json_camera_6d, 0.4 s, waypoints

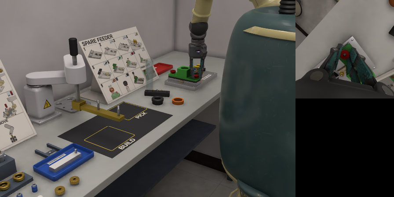R 239 -122 1655, 1 92 39, -100 0 2, 24. Base. Camera 1449, 0 -92 -38
{"arm": {"position": [0.239, -0.122, 1.655], "rotation": [-0.018, 0.387, -0.922, -1.000, 0.005, 0.022], "gripper": 0.024}, "base": [0.000, 0.000, 0.000]}

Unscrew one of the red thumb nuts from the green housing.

{"arm": {"position": [0.238, -0.122, 1.657], "rotation": [0.734, 0.260, -0.628, -0.679, 0.285, -0.676], "gripper": 0.015}, "base": [0.000, 0.000, 0.000]}
